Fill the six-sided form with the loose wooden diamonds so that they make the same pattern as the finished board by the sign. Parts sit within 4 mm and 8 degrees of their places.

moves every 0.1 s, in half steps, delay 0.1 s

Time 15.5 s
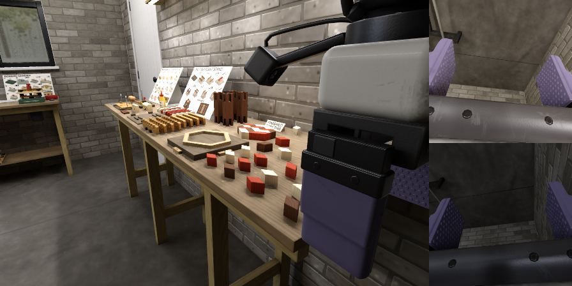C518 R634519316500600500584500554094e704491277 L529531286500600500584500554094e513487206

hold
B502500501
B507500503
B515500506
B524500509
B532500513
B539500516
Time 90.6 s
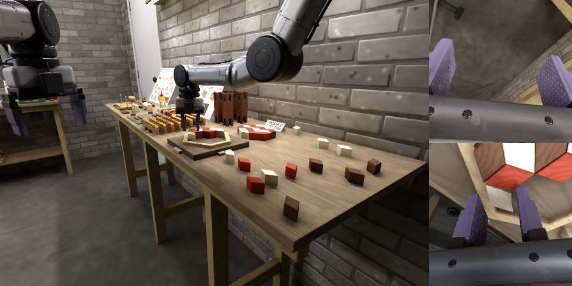C518 R479556453500600500600500504036e537503395 L422531363500600500556500583094e438486283

R581494522506522499500
R598498527508524498500
R612500531508524498500
R615500532509524500500e576520491
R615500534508524498500
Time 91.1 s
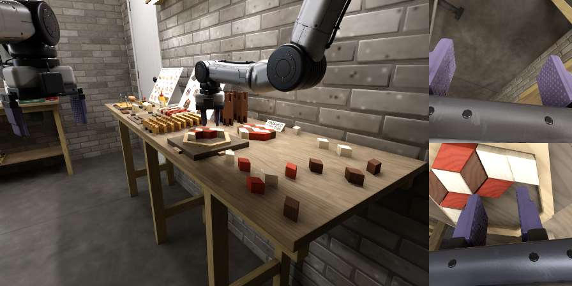C518 R502555459501600506599500484036e553508391 L422531363500600500556500583094e438486283

R616502531510524497500
R612502531510524497500
R614502530510524497500
R615500532509524496500
R615500532507524496500
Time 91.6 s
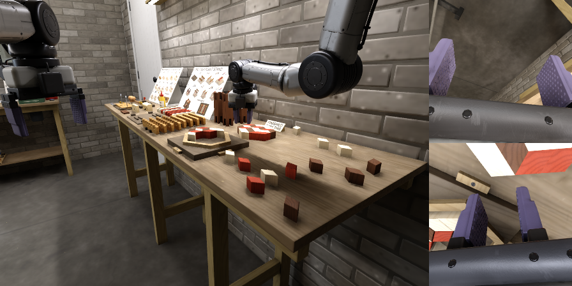C518 R532555467505599514593500463036e569510388 L422531363500600500556500583094e438487283

R615500532507524496500
R615500532509524496500
R614500530508522494500
R612504531508524494500
R607518531504524496500
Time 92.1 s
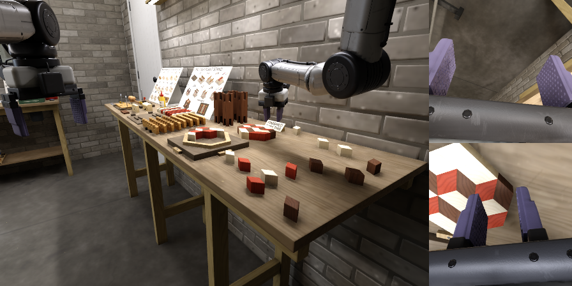C518 R561555475512597519583500445036e581509388 L422531363500600500556500583094e438487283

R593532525504522498500
R564532517502518499500
R535524507500512500500
R511512504500506500500
hold
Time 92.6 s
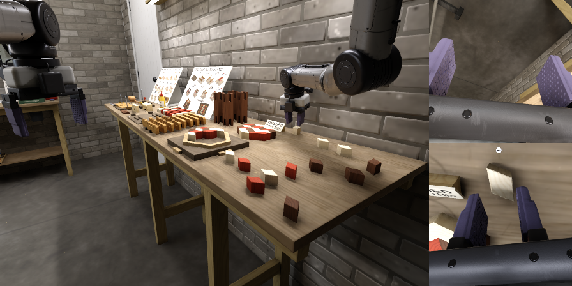C518 R579561479516597518574500432036e585508391 L422531363500600500556500583094e438487283

hold
hold
R500510500
R503520501
R503524501
R502522499
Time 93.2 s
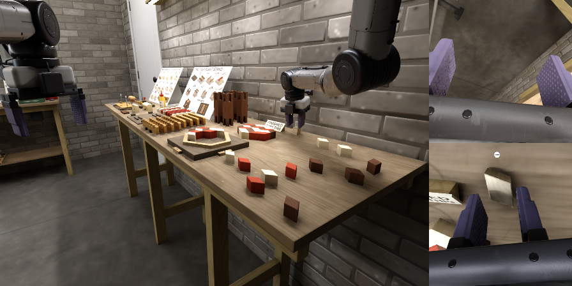C518 R579564479517597518573500432036e584508391 L422531363500600500556500583094e438487283

R500518500
R500512500
hold
R500502500
R500502500500500500464
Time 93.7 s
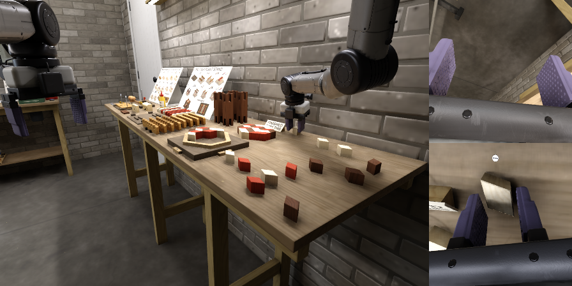C518 R579567479517597518573500432036e584508391 L422531363500600500556500583094e438487283

hold
hold
hold
hold
hold
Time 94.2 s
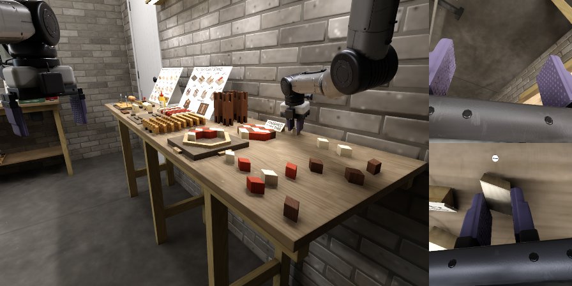C518 R579567479517597518573500432025e584508391 L422531363500600500556500583094e438487283

R500498500
R499488498
R495474498500498500500
R478450491500492500500
R458432483500486500500e508504485
R432440471500480500500
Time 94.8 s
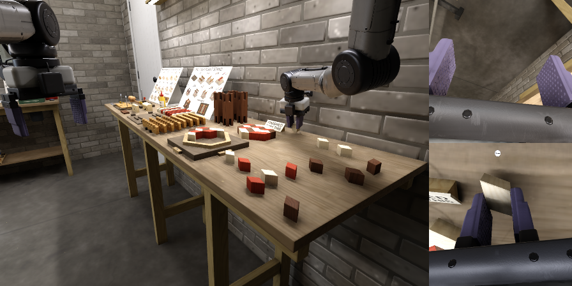C518 R576560478516597519576500435025e585509389 L422531363500600500556500583094e438487283

R412462463500478500500
R399484459498478501500
R395496461498478501500
R398500462500478500500
R397500460500478500500
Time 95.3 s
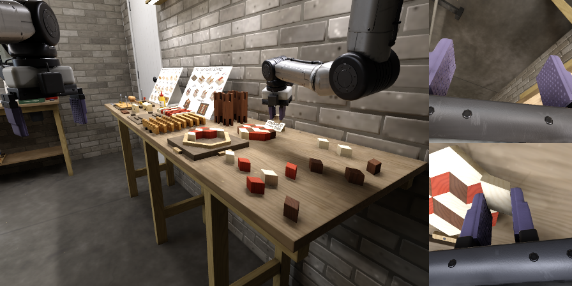C518 R553553470512597521587500450025e577511384 L422531363500600500556500583094e438487283

R399500459500478500500
R400500461500478500500
R400500461500480500500
R399500459500480500500
R397500460500478500500
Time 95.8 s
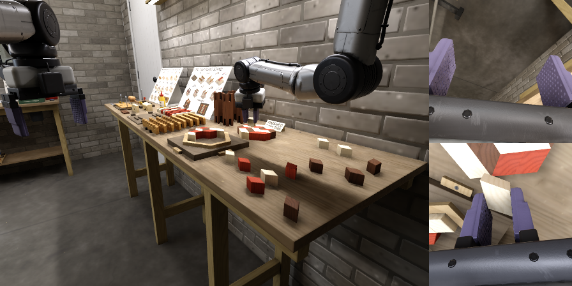C518 R527553460508597524595500468025e566512380 L422531363500600500556500583094e438487283

R399502459498478501500
R400502461498478501500e457496499
R399500459500478500500e455494500
R400502461500478500500
R400502461499478503500
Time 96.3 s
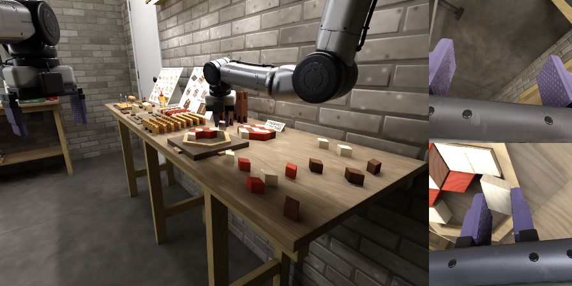C518 R501553450504597525599499487025e554511380 L422531363500600500556500583094e438486283

R406502464501478502500
R419500467500480500500
R443502475500484500500
R467500487500488500500
hold
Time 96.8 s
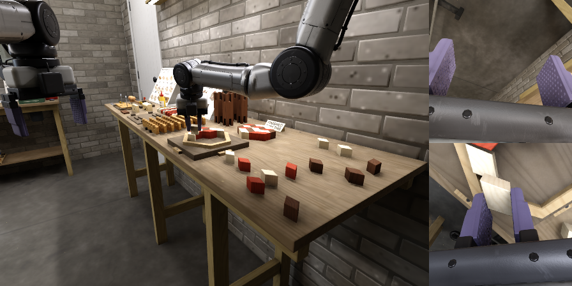C518 R481554442499597525600500504025e545509380 L421531363500600500556500583094e438487283

R497500499
hold
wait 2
R499506498
R498512496
R497516499
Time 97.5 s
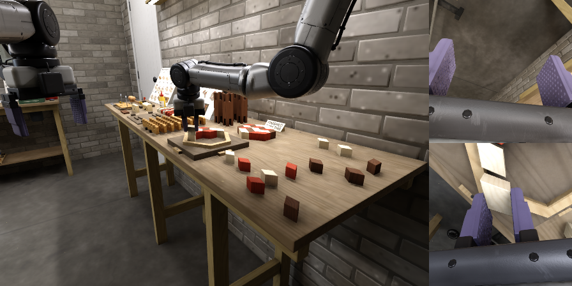C518 R480555442499597525600500505025e544509380 L422531363500600500556500583094e438487283

R496518506
R496520511
R498520510
R498520505
R499520503
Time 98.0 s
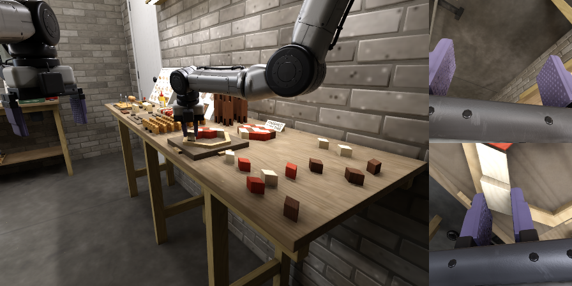C518 R479559443499597525600500505025e543508381 L422531363500600500556500583094e438487283

R498516501
R500512500500500500514
R500506500498500501511
hold
hold
